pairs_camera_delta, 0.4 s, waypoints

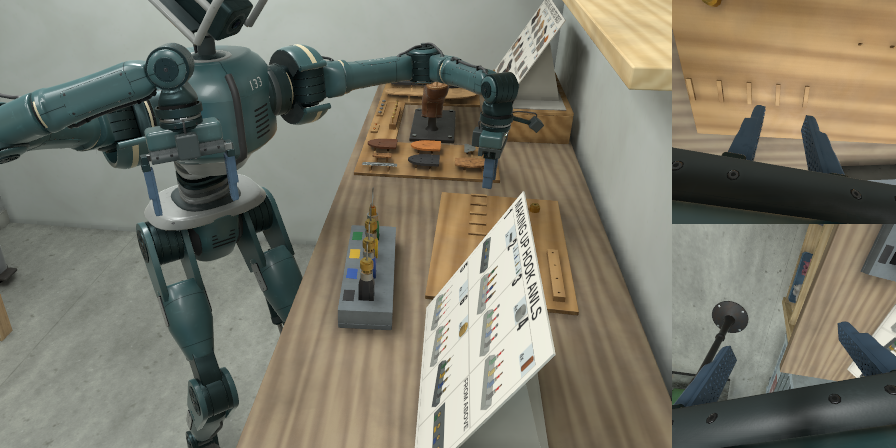R -221 -39 1008, 10 92 38, 94 -21 27, 110. L 345 -102 1430, 1 88 48, -37 45 -81, 41. Base. Camera 1565, -2 -87 -48

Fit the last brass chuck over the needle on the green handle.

R: position x=+0 y=+0 z=+0 | L: position x=+134 y=+3 z=+92 rotation rx=+0.0 ry=-10.0 rz=-5.9
